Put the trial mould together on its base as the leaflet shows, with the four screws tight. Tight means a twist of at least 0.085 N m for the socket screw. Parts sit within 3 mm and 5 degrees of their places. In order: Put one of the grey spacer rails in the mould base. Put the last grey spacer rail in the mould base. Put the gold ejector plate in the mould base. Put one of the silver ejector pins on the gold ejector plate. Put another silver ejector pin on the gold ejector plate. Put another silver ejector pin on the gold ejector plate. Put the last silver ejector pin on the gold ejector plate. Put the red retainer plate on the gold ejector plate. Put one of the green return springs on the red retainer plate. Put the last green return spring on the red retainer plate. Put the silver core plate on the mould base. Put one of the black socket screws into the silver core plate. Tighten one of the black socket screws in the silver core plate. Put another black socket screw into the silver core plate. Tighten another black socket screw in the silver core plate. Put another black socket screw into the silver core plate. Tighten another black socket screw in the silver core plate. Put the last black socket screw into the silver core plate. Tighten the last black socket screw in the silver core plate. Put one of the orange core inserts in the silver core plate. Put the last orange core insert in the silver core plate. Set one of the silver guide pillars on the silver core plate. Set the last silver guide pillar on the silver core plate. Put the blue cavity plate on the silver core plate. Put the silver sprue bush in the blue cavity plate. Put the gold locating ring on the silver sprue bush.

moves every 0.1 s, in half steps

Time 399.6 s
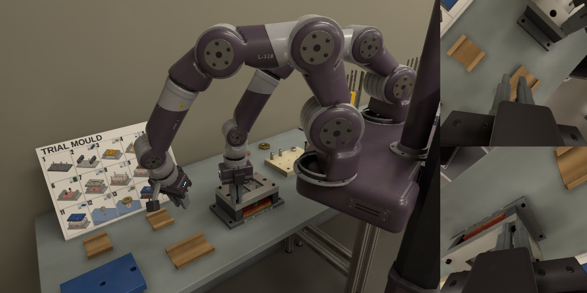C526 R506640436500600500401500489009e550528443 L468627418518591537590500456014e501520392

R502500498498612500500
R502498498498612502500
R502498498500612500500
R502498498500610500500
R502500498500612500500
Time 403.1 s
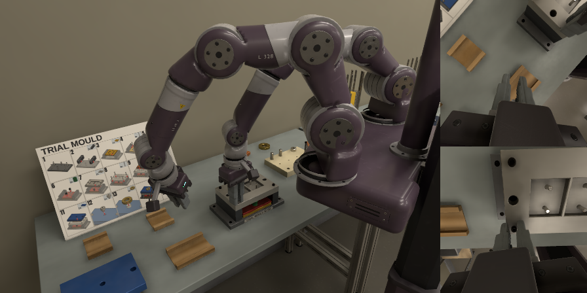C526 R506641436500600500568500574014e549529443 L468627418518591537590500456014e501520392

R504498501500388500500
R504498501500390500500
R502498500500390500500
R502498498500388500500
R502498498500388500500
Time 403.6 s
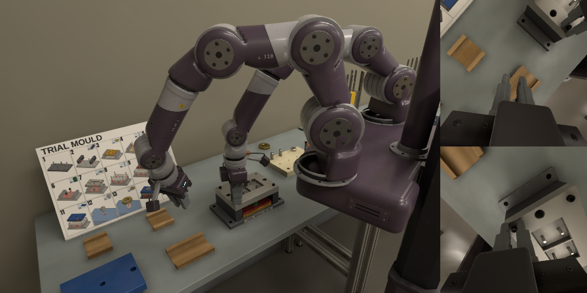C526 R506641436500600500472500596014e549529443 L468627418518591537590500456014e501520392

R504498499500390502500
R504500501500390502500
R504500503502388500500
R502498502502388500500
R502498500500388500500
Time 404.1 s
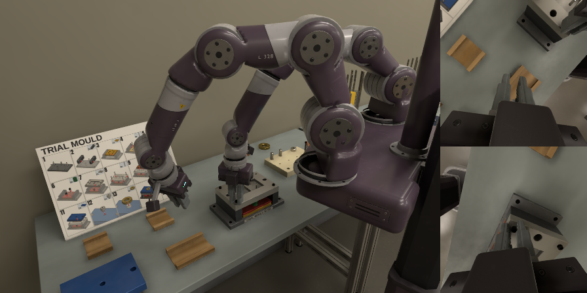C526 R507641436500600500407500537014e549529443 L468627418518591537590500456014e501520392

R502498500500388500500
R502498500500388502500
R502498498500388502500
R504498499500390500500
R504498501502388500500
